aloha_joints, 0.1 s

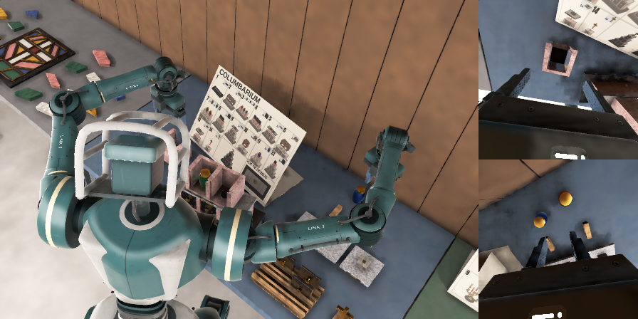R joints 114 74 -112 65 -85 95 -150, 437 -592 151, -1 0 -100, -64 -77 0, 44. L joints 102 21 -91 75 -80 96 -157, 532 95 191, 1 0 -100, -51 -86 -1, 104. Torso joints 346. Base. Camera -551 -299 1308, 65 9 -75, 19 -98 4
[1.788, 0.375, -1.595, 1.311, -1.396, 1.673, -2.734, 0.94, 1.991, 1.294, -1.948, 1.142, -1.479, 1.651, -2.622, 0.40, 0.346, 0.000, 0.000, 0.000]

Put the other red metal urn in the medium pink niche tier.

[1.792, 0.374, -1.593, 1.307, -1.393, 1.678, -2.736, 0.94, 1.960, 1.197, -2.039, 0.897, -1.392, 1.577, -2.758, 0.44, 0.343, 0.000, 0.000, 0.000]
